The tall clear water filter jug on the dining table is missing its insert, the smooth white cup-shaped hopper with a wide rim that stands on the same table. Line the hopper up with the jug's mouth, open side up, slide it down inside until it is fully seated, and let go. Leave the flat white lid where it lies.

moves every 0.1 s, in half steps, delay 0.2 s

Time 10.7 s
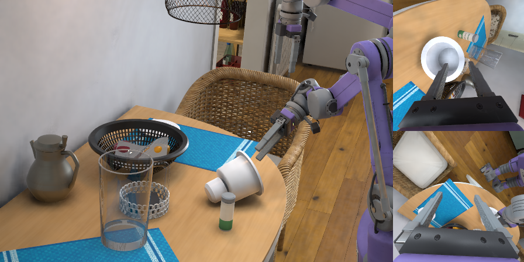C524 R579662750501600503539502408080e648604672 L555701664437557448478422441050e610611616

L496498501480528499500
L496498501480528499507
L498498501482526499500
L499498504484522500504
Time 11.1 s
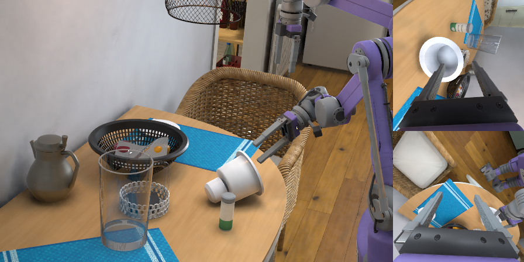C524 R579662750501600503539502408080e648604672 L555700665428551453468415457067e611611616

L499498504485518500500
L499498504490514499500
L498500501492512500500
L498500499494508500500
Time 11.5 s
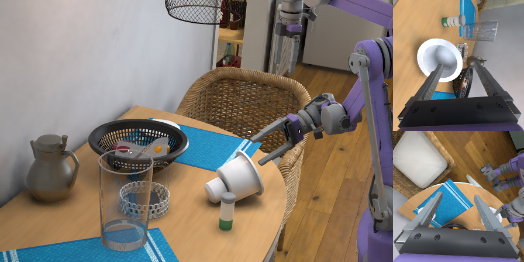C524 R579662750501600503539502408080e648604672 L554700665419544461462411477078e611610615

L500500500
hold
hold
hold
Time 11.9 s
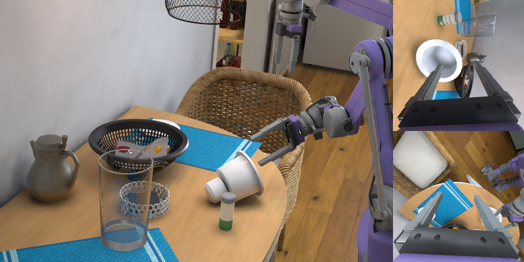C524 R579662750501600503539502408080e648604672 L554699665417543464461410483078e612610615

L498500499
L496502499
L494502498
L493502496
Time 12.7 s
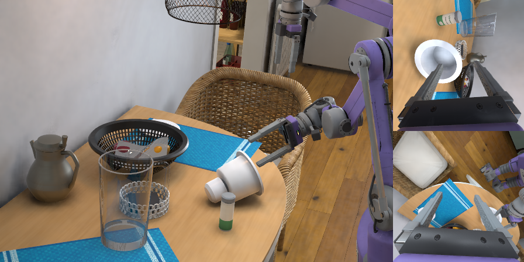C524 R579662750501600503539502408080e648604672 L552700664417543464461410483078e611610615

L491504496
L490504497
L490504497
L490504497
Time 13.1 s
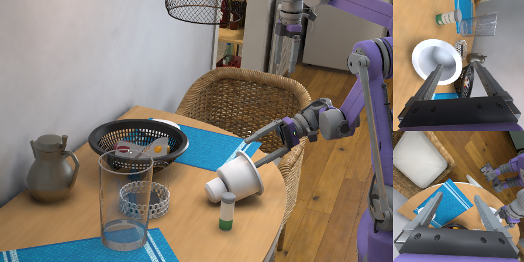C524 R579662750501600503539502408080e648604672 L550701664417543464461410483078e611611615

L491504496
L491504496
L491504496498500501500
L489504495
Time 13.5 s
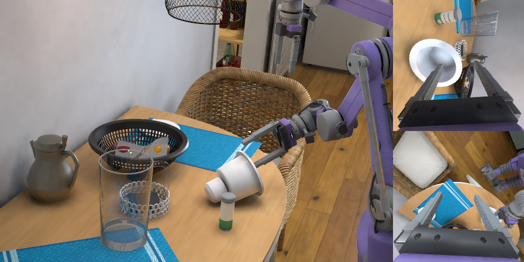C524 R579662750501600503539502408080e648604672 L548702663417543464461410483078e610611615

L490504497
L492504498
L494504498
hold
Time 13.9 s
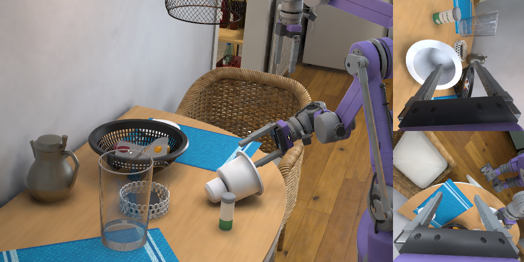C524 R579662750501600503539502408080e648604672 L545703662417542464461409484078e609611616

hold
hold
L498500499
L496502499500498500497
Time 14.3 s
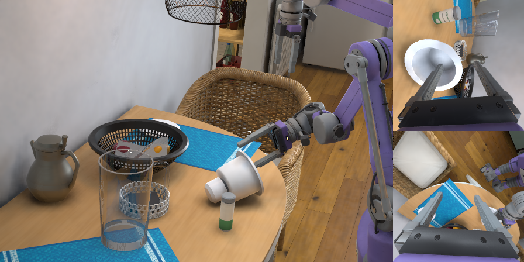C524 R579662750501600503539502408080e648604672 L545703662417542464461409484078e609612616

L492502498
L490504497
L490504497501500498497
L488504497
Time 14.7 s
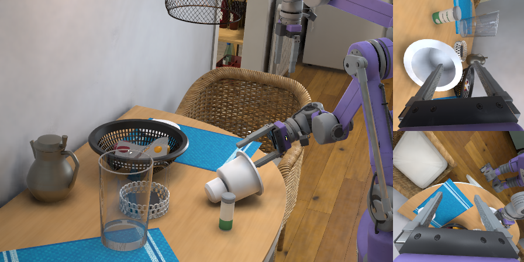C524 R579662750501600503539502408080e648604672 L544703662417542463461409484075e608612617

L488504497501500498497
L490506497
L492504498500500500497
L494502498
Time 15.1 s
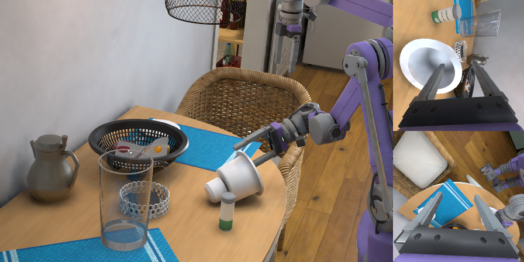C524 R579662750501600503539502408080e648604672 L541704661418543463460410484069e608612616

L498500499500500500497
hold
L501500498500500500497
hold
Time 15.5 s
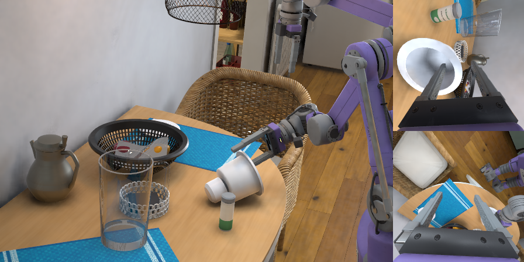C524 R579662750501600503539502408080e648604672 L540705661418543463460410484063e607612617

L500500500500500500497
hold
L500500500500500500497
hold
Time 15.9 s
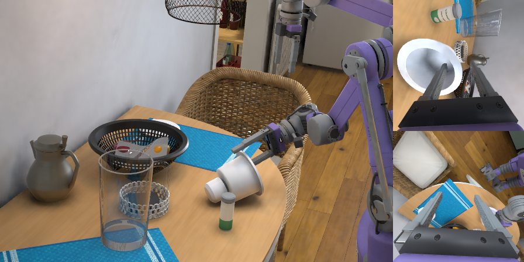C524 R579662750501600503539502408080e648604672 L540705661418543463460410484057e607612617

L500500500500500500497
hold
L500500500500500500497
hold
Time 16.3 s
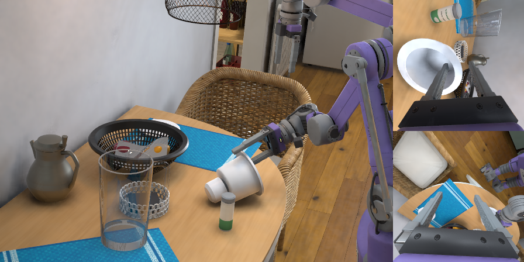C524 R579662750501600503539502408080e648604672 L540705661418543463460410484051e607612617

L500500500500500500497
hold
L500500500500500500497
hold
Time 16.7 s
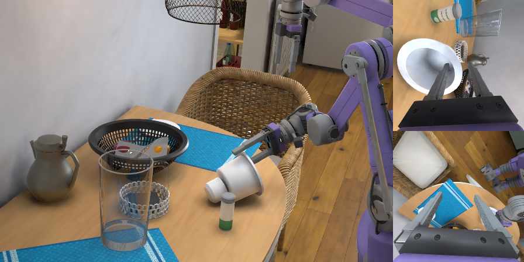C524 R579662750501600503539502408080e648604672 L540705661418543463460410484045e607612617

L500500500500500500497
hold
L500500500500500500497
hold
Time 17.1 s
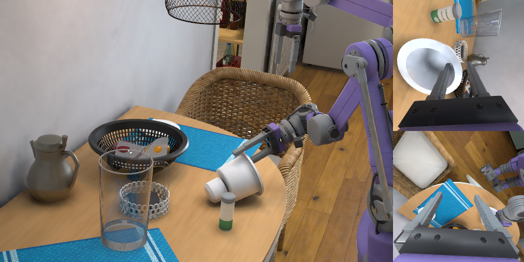C524 R579662750501600503539502408080e648604672 L540705661418543463460410483039e607612617

L500500500500500500497
hold
L500500500500500500497
hold
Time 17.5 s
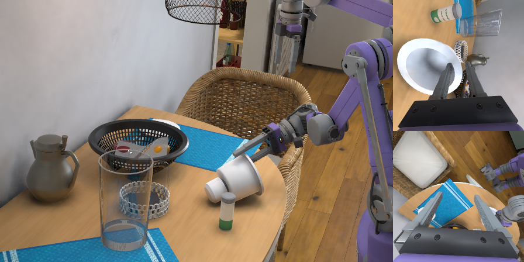C524 R579662750501600503539502408080e648604672 L540705661418543463460410483033e607612617

L500500500500500500497
hold
L500500500500500500497
hold
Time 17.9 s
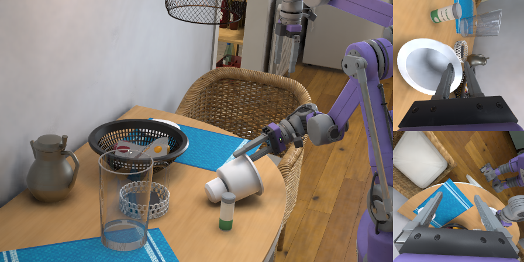C524 R579662750501600503539502408080e648604672 L540705661418543463460410483027e607612617

L500500500500500500497
hold
L500500500500500500497
hold
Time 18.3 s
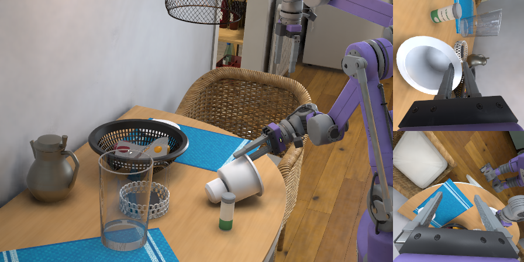C524 R579662750501600503539502408080e648604672 L540705661418543463460410483021e607612617

hold
hold
hold
hold
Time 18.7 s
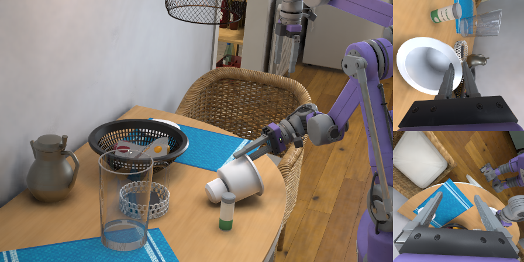C524 R579662750501600503539502408080e648604672 L540705661418543463460410484019e607612617

L500500500500500500495
hold
hold
hold
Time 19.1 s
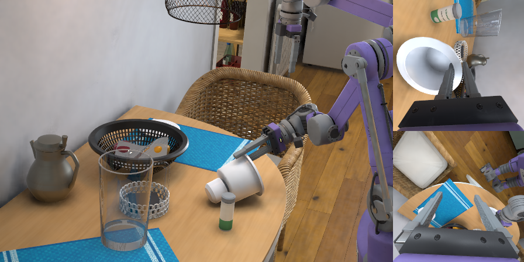C524 R579662750501600503539502408080e648604672 L540705661418543463460410484020e607612617

hold
L500496500
L500490500
L500484500
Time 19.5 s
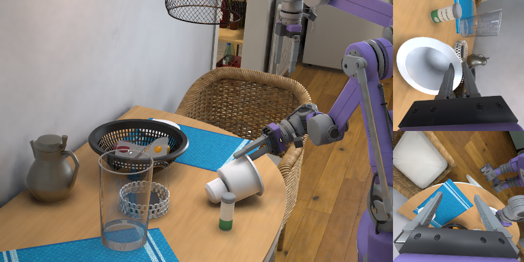C524 R579662750501600503539502408080e648604672 L540705661418543463460410483019e607612617

L500478500
L500474500
L500472500
L500474500499500502500
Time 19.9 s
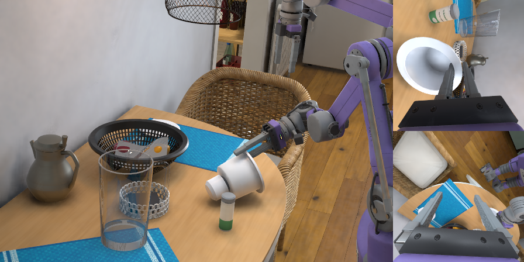C524 R579662750501600503539502408080e648604672 L540702661418543463460410483019e608611614

L500476500
L500482500
L500488500
L500494500
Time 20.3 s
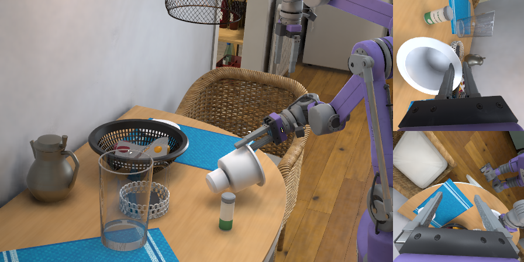C524 R579662750501600503539502408080e648604672 L540697661418543463460410483019e610609610

hold
L500498500
hold
L500498500500500500504
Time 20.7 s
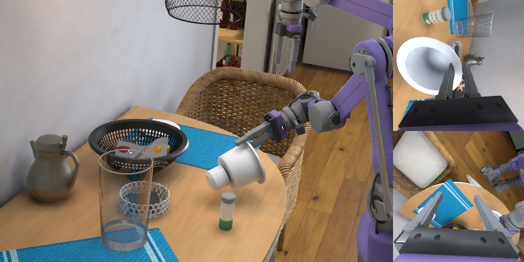C524 R579662750501600503539502408080e648604672 L540695660418543463460410483019e610609609

L500500500500498500500
L500500500501498498500
L501500498503496495500
L501500496504496493500
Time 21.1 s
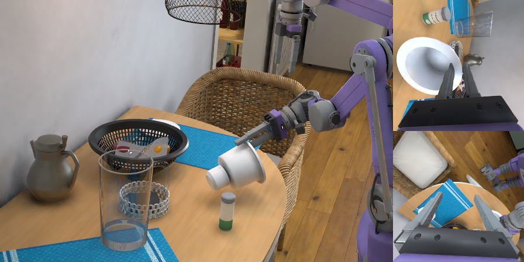C524 R579662750501600503539502408080e648604672 L540695660418543463460410483019e610609609

L501500496505494489500
L501500498507492487500
L499500496508492486500
L499500496508492484500
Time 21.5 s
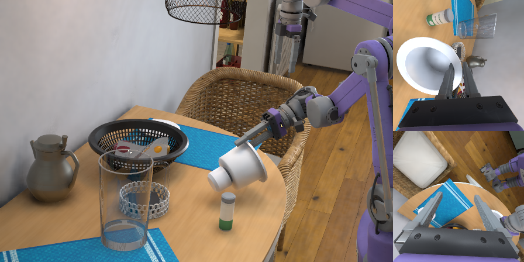C524 R579662750501600503539502408080e648604672 L540695660422550461455413479019e610608607

L502500494511490482500
L502500494513488481500
L502500494513488481500
L501500496514488479500
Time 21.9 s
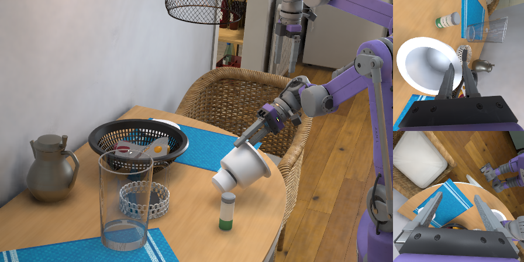C524 R579662750501600503539502408080e648604672 L540695659430560460447420471019e611607603

L501500496516486479500
L501500496516486477500
L501500496518486478500
L501498496518486478500
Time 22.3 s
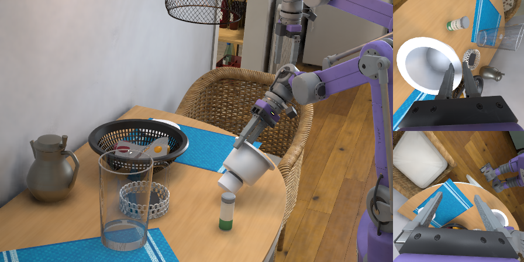C524 R579662750501600503539502408080e648604672 L541695658445574462439433458019e612606599

L501498496520486480500
L501498496520486480500
L501498496520486478500
L501498498520486480500
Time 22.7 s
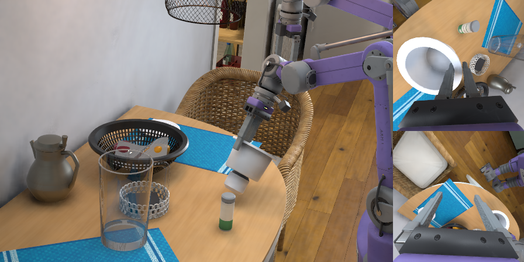C524 R579662750501600503539502408080e648604672 L541695658465588469434453441019e613605596

L501498498521486483500
L502496499521488483500
L502496499519488482500
L500496500519488484500
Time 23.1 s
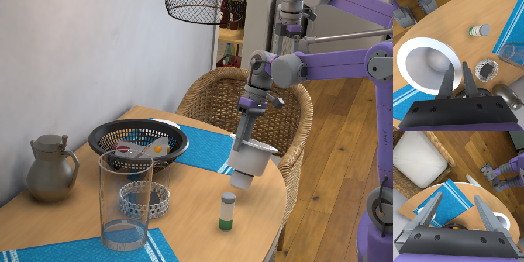C524 R579662750501600503539502408080e648604672 L541695657481596481436473428019e614605593

L498496499518490488500
L500496500518490488500
L500498500515492490500
L500498500513492491500
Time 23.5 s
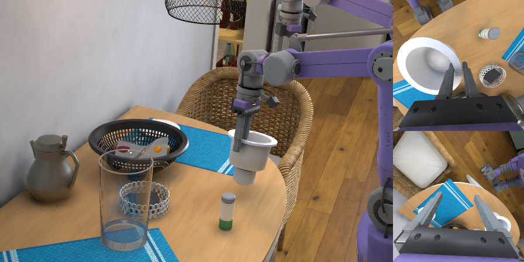C524 R579662750501600503539502408080e648604672 L541695657494600494440491420019e615604592

L500498500512492493500
L500496500510494494500
L500498500507498496500
L500498500505498497500
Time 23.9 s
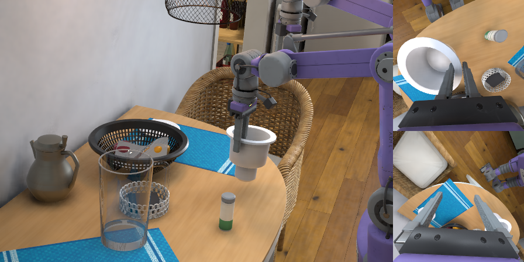C524 R579662750501600503539502408080e648604672 L541694657501600504445504416019e615604591

L500500500
L500500500501500498500
hold
L500498500
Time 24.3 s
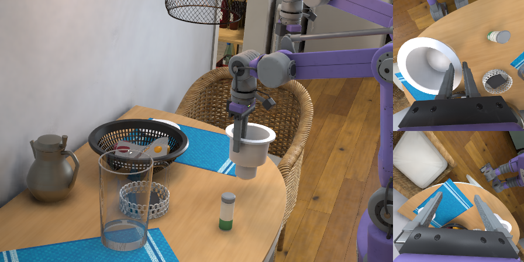C524 R579662750501600503539502408080e648604672 L541694657503600507447508416019e616604590

hold
L501496498
L502494494500496500500
L499492489500494500500
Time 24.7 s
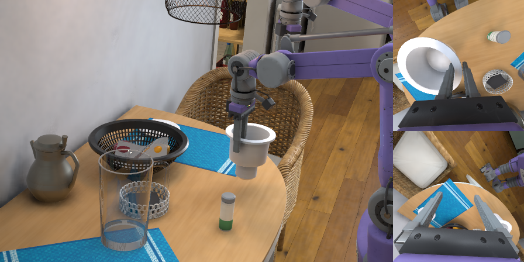C524 R579662750501600503539502408080e648604672 L541694657503600507447508416019e615604591

L498488485502492501500
L499484479502488499500
L498480475501486498500
L497476470500484500500
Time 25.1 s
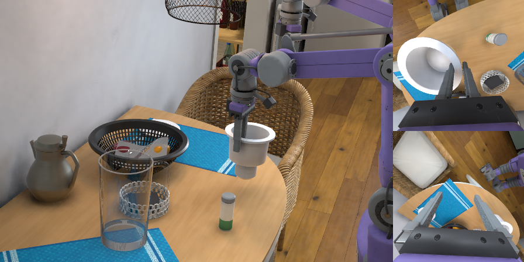C524 R579662750501600503539502408080e648604672 L541692655503600508450508414019e617604589

L497472466500482500500
L496470462500480500500
L495468457500478500500
L493468457500476500500
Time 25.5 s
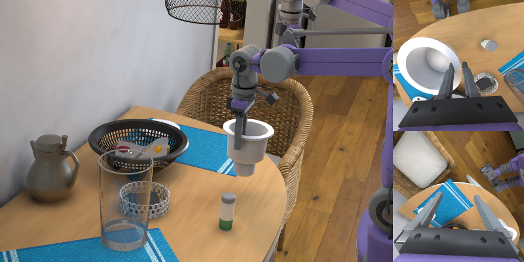C524 R579662750501600503539502408080e648604672 L541687649502600508461508408019e621603587

L491466454500476500500
L489462454500474500500
L490460452500472500500
L490460452500470500500
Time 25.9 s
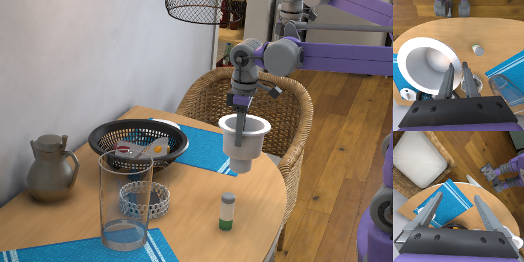C524 R579662750501600503539502408080e648604672 L539680640501600508477508403019e626603584

L488462451502470501500
L484460450502468501500
L483458448500468500500
L480458449500468500500
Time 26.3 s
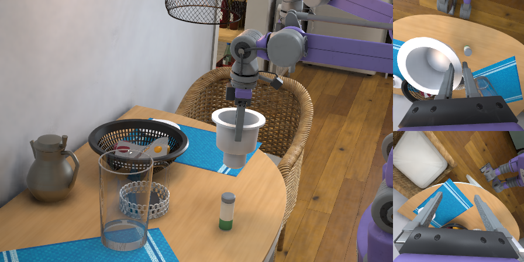C524 R579662750501600503539502408080e648604672 L537672630499600509499509400019e631603584

L476458450500468500500
L471456451500466500500
L470456451500466500500
L467458454500468500500
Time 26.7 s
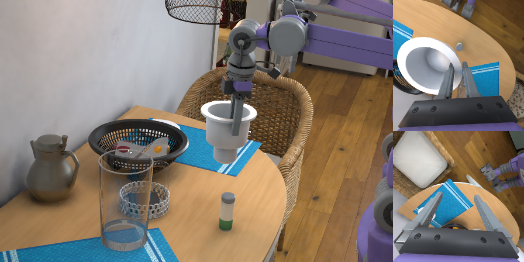C524 R579662750501600503539502408080e648604672 L533664620497600509520509403019e632603586

L464462457500468500500
L463468459500468500500
L460472463500468500500
L459480467499468502500
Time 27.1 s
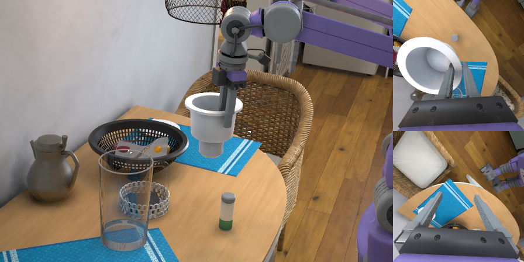C524 R579662750501600503539502408080e648604672 L525654609495600507547509412019e627603589

L460488471499470502500
L459492475502470501500
L454492480502472501500
L451494483500474500500
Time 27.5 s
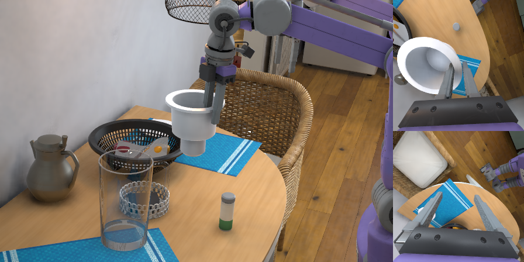C524 R579662750501600503539502408080e648604672 L516650602493600505566509426019e619604590

L450496487499474502500
L449496491499476502500
L450496493500478500500
L450498493500480500500
